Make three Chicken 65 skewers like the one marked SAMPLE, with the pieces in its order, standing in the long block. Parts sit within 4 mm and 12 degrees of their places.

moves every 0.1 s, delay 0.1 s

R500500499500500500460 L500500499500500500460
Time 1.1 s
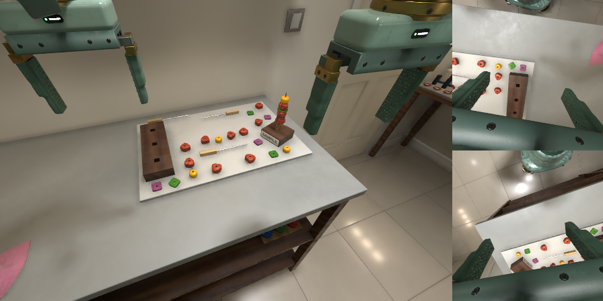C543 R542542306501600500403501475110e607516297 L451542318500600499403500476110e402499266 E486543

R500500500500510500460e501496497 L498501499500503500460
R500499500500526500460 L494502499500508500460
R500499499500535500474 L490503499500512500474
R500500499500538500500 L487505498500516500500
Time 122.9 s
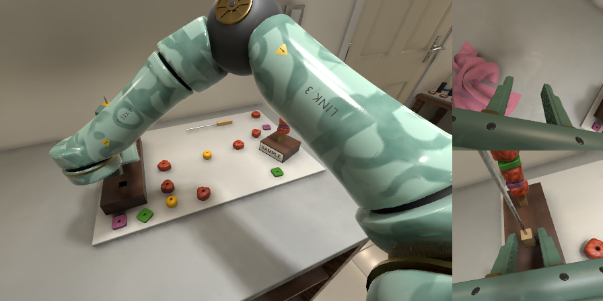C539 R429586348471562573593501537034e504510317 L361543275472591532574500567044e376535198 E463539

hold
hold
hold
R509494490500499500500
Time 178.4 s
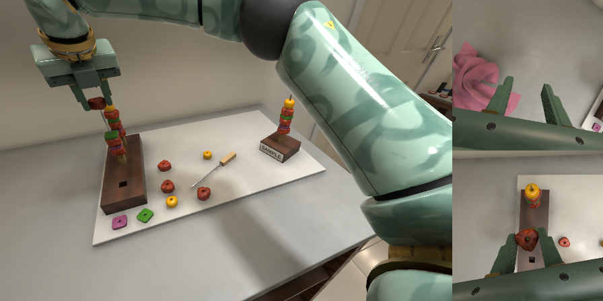C539 R429549348475591534581500559032e514507322 L361544275472591531574500567044e376535198 E463539

R500508500
R501511500
R501517499
R501523499
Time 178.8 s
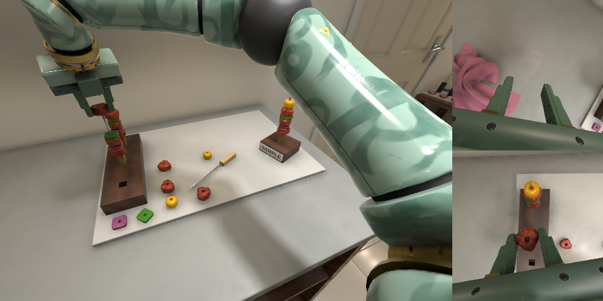C539 R429554348475591534581500559032e514509323 L361544275472591532574500567044e376535198 E463539

R501525500
R500524500
R500516499
R501508499500500500512
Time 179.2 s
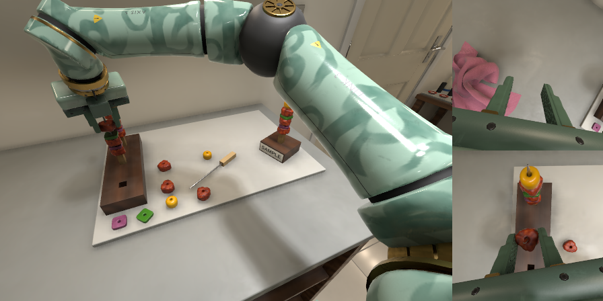C539 R428564348475591534581500559032e515514325 L361544275472591531574500567044e376535198 E463539

R501502500
hold
hold
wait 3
R507490494
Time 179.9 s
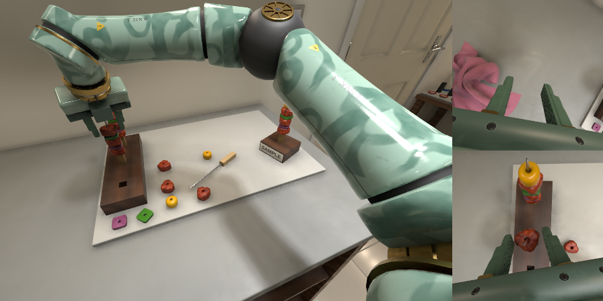C539 R429566348475591534581500559044e515515326 L361544275472591531574500567044e376535198 E463539

R515482489
R529481490
R540487495
R546499504
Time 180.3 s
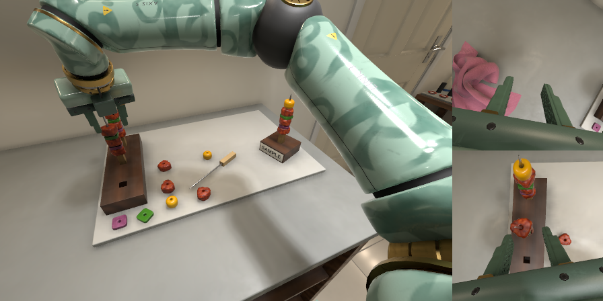C539 R435560345475590534581500559044e522510327 L361544275472591532574500567044e376535198 E463539

R546510511
R543517515
R542521517
R540524518
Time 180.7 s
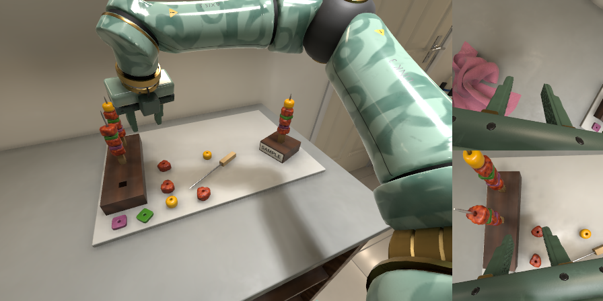C539 R454563349475590534580500559044e541511333 L360544275472591532574500567044e376535198 E463539

R540525518
R539526518500499500500
R537526517e535516501
R533525515500500499500e530513499
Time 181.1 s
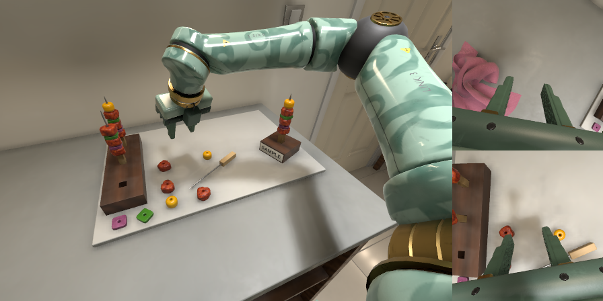C539 R472574357474590534580500560044e558519336 L361544275472591532574500567044e376535198 E463539

R528524513e524513499
R519520509
R511515505
R505508502
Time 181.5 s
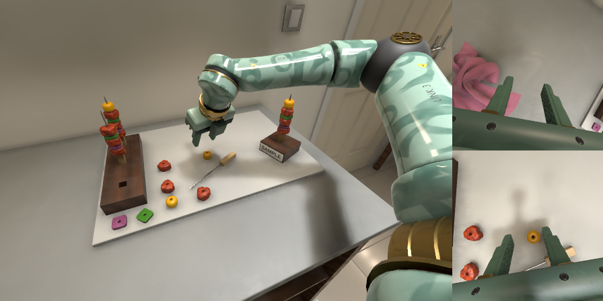C539 R483584362475591534580500560044e568525335 L360543275472591532574500567044e376535198 E463539

hold
hold
hold
R500506499
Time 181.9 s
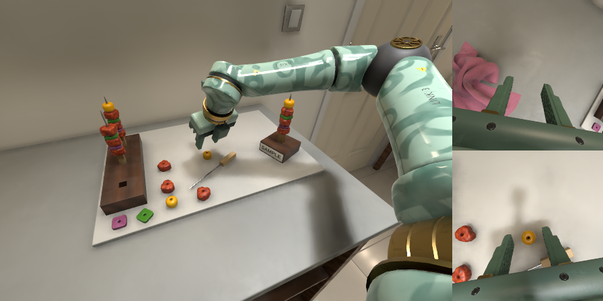C539 R484586363475591534580500560044e569526335 L360544275472591531574500567044e376535198 E463539

R499512498
R499516498
R499517498
R500516498
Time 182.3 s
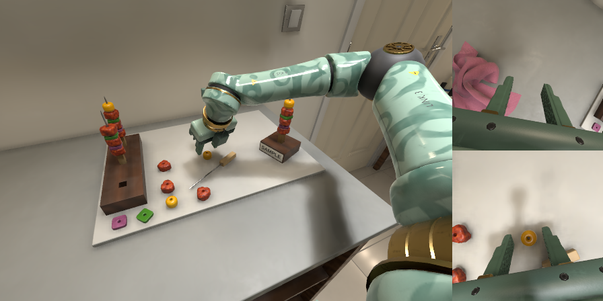C539 R484592362475591534580500560044e569528336 L361544275472591531574500567044e376535198 E463539

R501514499
R500508500
R500504500
hold
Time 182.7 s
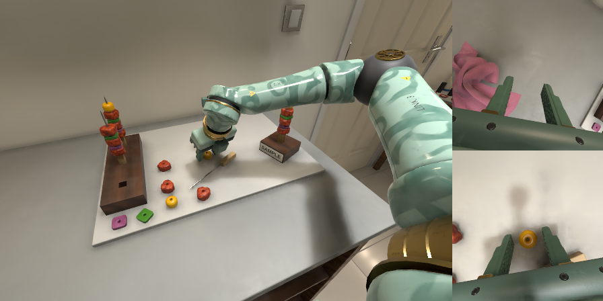C539 R484597362475591534580500560044e568531337 L361543275472591531574500567044e376535198 E463539

hold
R501499500500500500478
hold
hold
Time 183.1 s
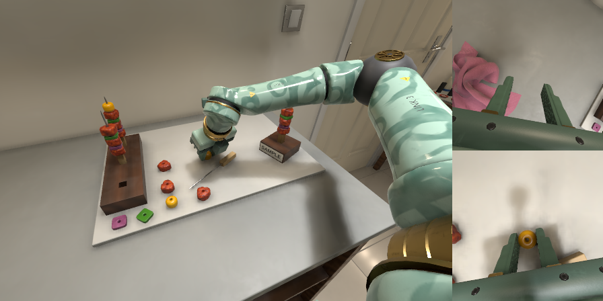C539 R484598362475591534580500560026e568531337 L361544275472591531574500567044e376535198 E463539

hold
R500498499
R497492498
R493484497
R485476494
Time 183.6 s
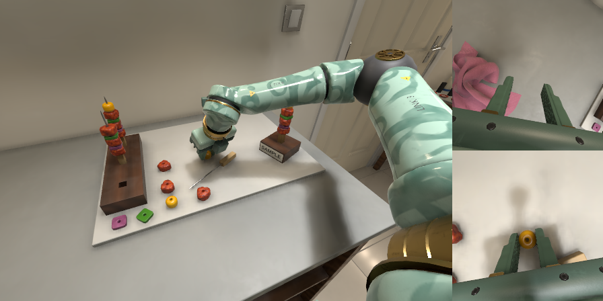C539 R483596362475591534580500560025e568530337 L360544275472591531574500567044e376535198 E463539

R477469490
R470464488e473477500
R465463487
R463464485
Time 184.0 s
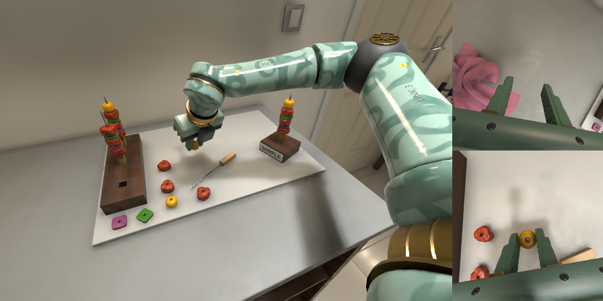C539 R474584359475591534580500560025e559523337 L361543275472591531574500567044e376535198 E463539

R462465485
R462465485500500501500
R461465485
R461466485
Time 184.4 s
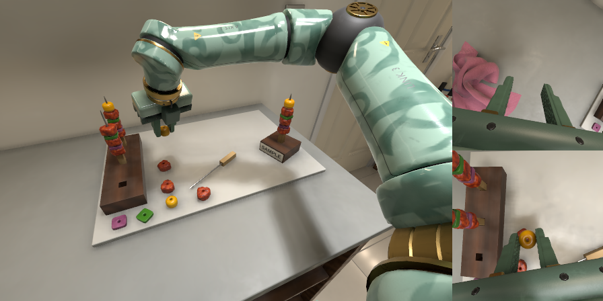C539 R457568352475591534580500560025e543514334 L361543275472591531574500567044e376534198 E463539

R461466484
R464468485
R468473487
R477480491
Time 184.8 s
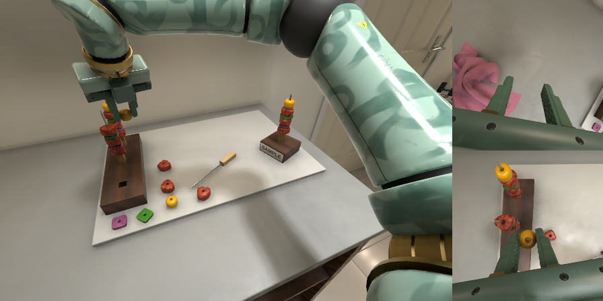C539 R441554346475591534580500560025e527507327 L361543275472591531574500567044e376534198 E463539

R484486494
R493493497
R498497499
hold
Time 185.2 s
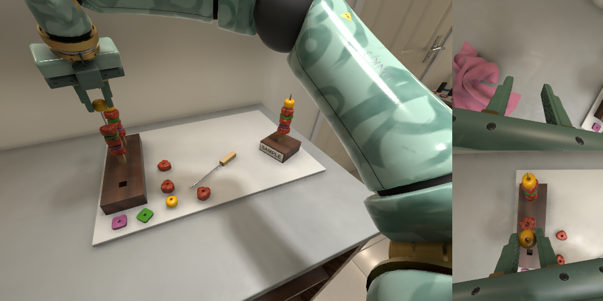C539 R433548343475591534580500560025e519505323 L361543275472591531574500567044e376534198 E463539

hold
R496500505
R491501511
R491503511
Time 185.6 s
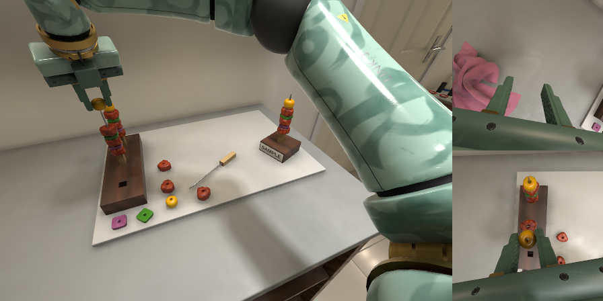C539 R431548345475591534580500560025e518505322 L361543275472591532574500567044e376534198 E463539

R493503508
R497504504
R499506501
R500508500
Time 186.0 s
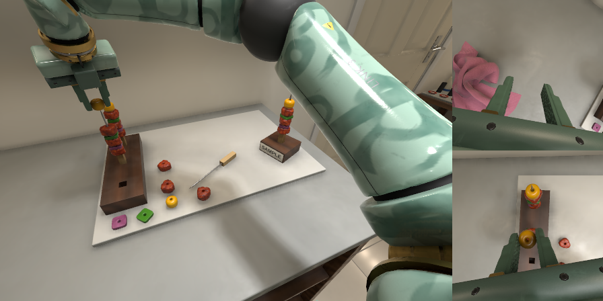C539 R429550348475591534580500560025e514507322 L361543275472591531574500567044e376534198 E463539

R501511500500501500500
R501517499
R500522499
R500517500
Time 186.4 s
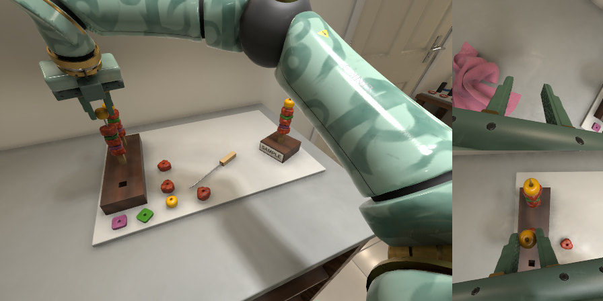C539 R429556348475591534581500559025e514510323 L361543275472591532574500567044e376534198 E463539

R501508500500500500519
R501502499
hold
hold
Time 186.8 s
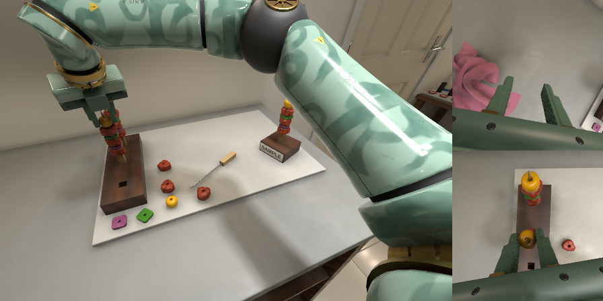C539 R429560348475591534581500559025e515512325 L361543275472591532574500567044e376534198 E463539

hold
hold
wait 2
R504494496498495499490
R508488492497490498500
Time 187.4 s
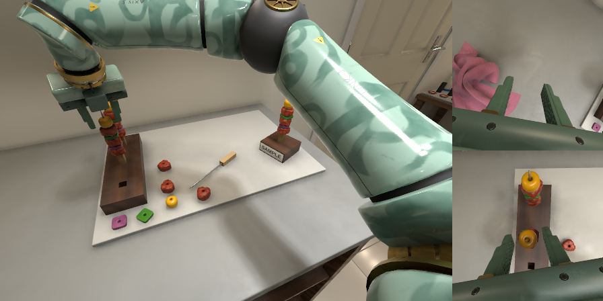C539 R429560348475591534581500559044e515512325 L361543275472591531574500567044e376534198 E463539

R514485491496487496500
R520486491495484495500
R524490492495483494500
R527495495495483494500
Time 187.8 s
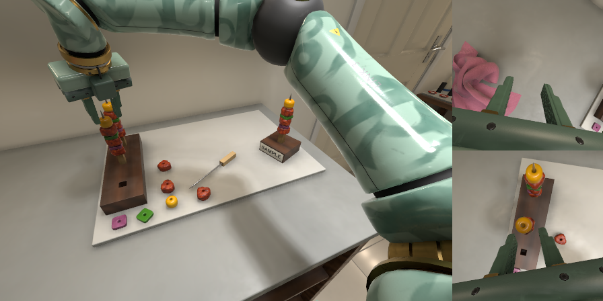C539 R434555345475594524568500573034e520509326 L361543275472591532574500567044e376534198 E463539

R528500498495483493500
R528503500495482493500
R528506501496482493500
R527509502497483492500
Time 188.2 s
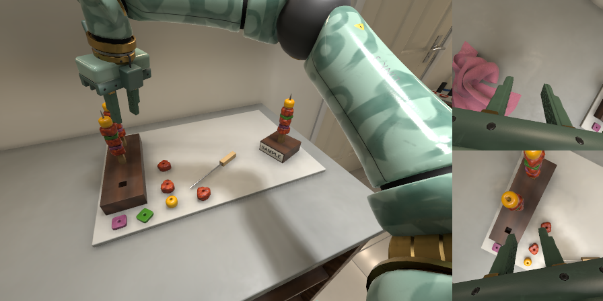C539 R446554343479597511546500589034e529509329 L361543275472591532574500567044e376534198 E463539

R527510503497483492500
R526511504498483492500
R526512505499483492500
R525512505499483492500
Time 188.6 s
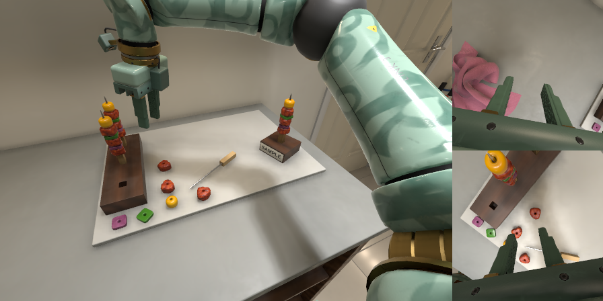C539 R458558345489599503521500598034e535509331 L361543275472591532574500567044e376534198 E463539

R525513505499483492500
R524513506500483492500
R524513506501483492500
R524513506501483492500
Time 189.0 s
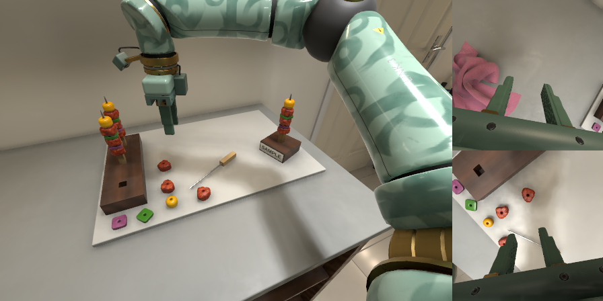C539 R468564347500600500495500600034e539510332 L361543275472591532574500567044e376534198 E463539

R524513506502483492500
R524514506502483492500
R523514506503483492500
R523514505503484492500
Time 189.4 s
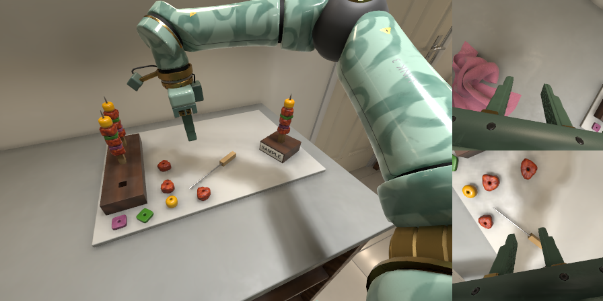C539 R479571350511599504469500595034e543510332 L361543275472591532574500567044e376534198 E463539

R523514505504483492500
R523515506504483493500
R522516506504483494500
R522516505505483494500
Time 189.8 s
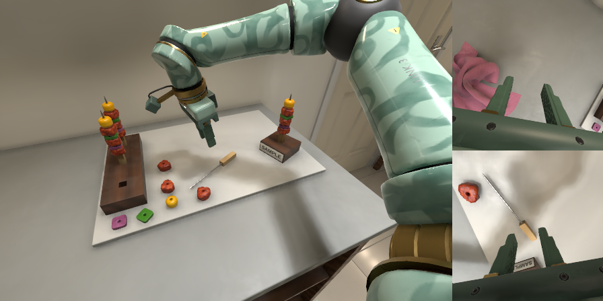C539 R489577353520597513445500584034e548510333 L361543275472591532574500567044e376534198 E463539

R520516505505485494500
R516514504504487495500
R510512502503489496500
R505509501503493498500e505507503
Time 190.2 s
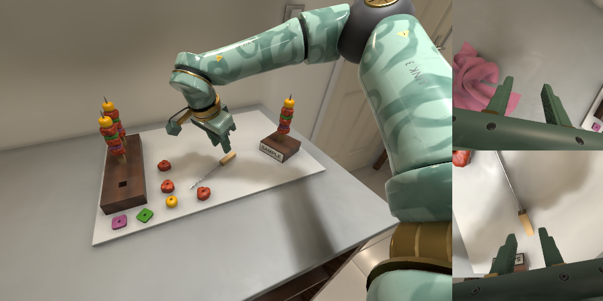C539 R497585355524594525427500568034e553511333 L361543275472591532574500567044e376534198 E463539

R503504500e504507503
hold
R500500499
hold
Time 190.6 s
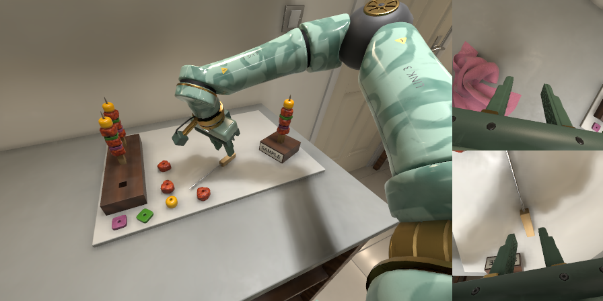C539 R498587356524593529423500564034e554514334 L360544275472591532574500567044e376535198 E463539

R500500499
R500505499
R499511499
R498515498
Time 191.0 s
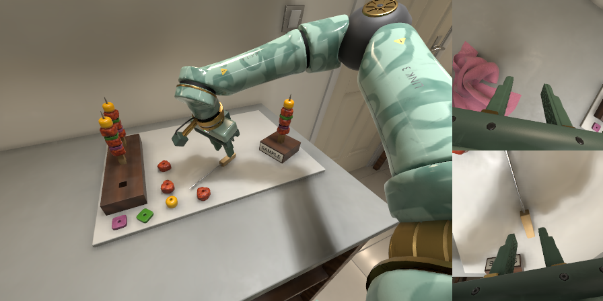C539 R498589356524593529423500564034e554514334 L360544275472591532574500567044e376535198 E463539

R498517498
R499515499
R500513499
R500509499
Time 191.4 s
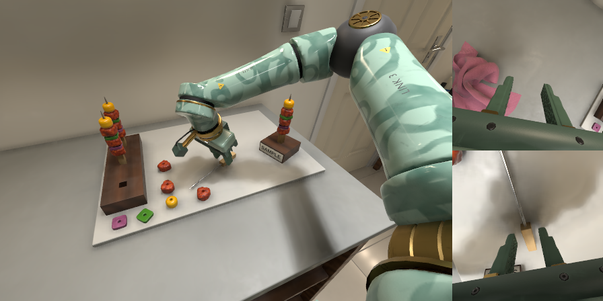C539 R497596355524593529423500564034e552518336 L360544275472591531574500567044e376535198 E463539

R500504500
R500501500
hold
hold
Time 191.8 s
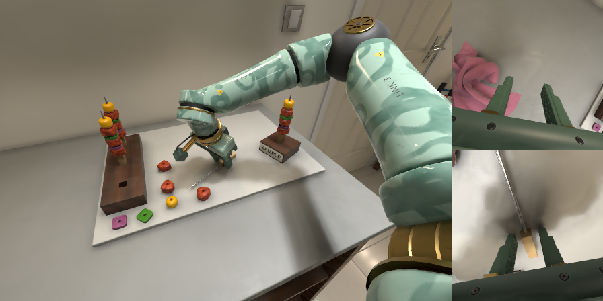C539 R497598355524593529423500564034e551519336 L360544275472591531574500567044e376535198 E463539

R501499500500500500466
hold
hold
R500500499
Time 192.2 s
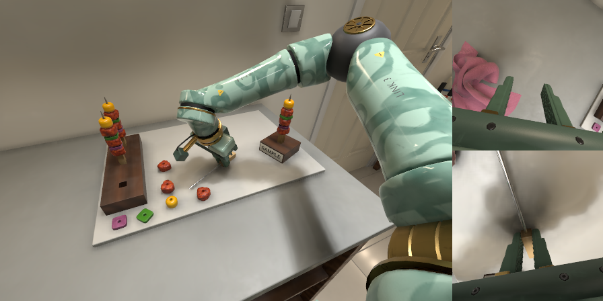C539 R497598355524593529423500564015e551519336 L360544275472591531574500567044e376535198 E463539

R500499499
R499495499498501501500
R497491498496502504500
R493486496493503507500
R488483494490504509500
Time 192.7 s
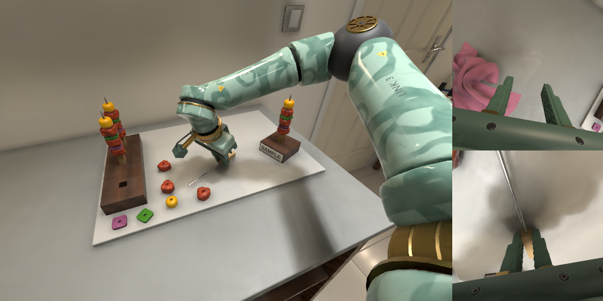C539 R497597355522594526424500565015e552519336 L360544275472591531574500567044e376535198 E463539

R483483492488505511500
R479484490487506512500
R477486489487506513500
R476488488487506514500
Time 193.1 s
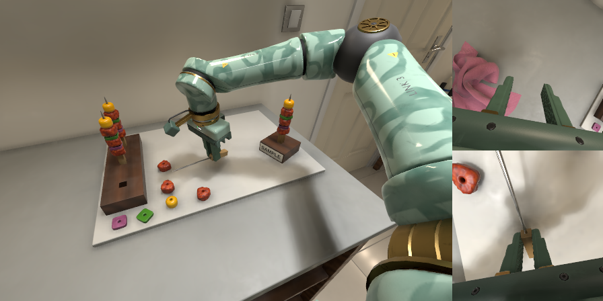C539 R489589351508599508429500571015e555520336 L360544275472591532574500567044e376535198 E463539

R475489488488506514500
R475489488488505514500
R475490488489505514500
R474491488489506515500
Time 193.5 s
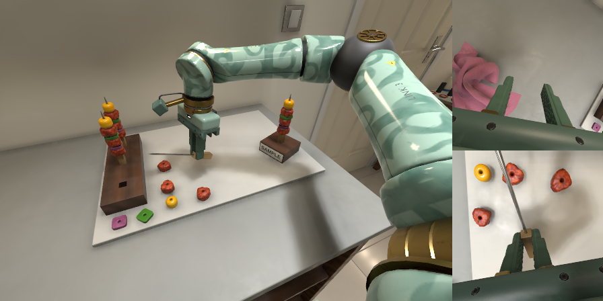C539 R478584346488599489436500576015e556524337 L360544275472591531574500567044e376535198 E463539

R474492488489506515500
R474492488489506516500
R474492487489506516500
R475492487490506516500
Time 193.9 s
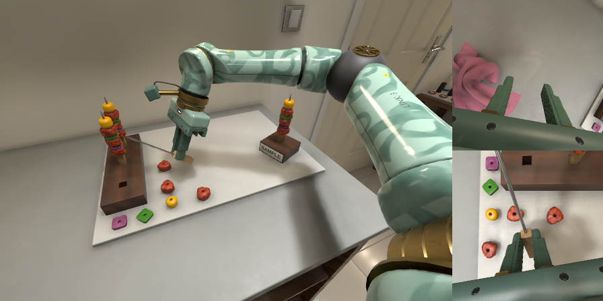C539 R467581341465590476443500582015e557531339 L360544275472591531574500567044e376535198 E463539

R474492488490506516500
R474493488491506516500
R474494487491506516500
R474494487491506517500e501517501
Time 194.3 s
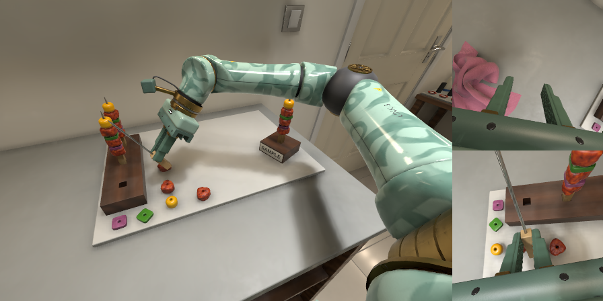C539 R455577336443575467450500587015e557538339 L360544275472591531574500567044e376535198 E463539

R474494487492506517500
R474495487492506517500
R475498487493505516500
R479501489495504514500
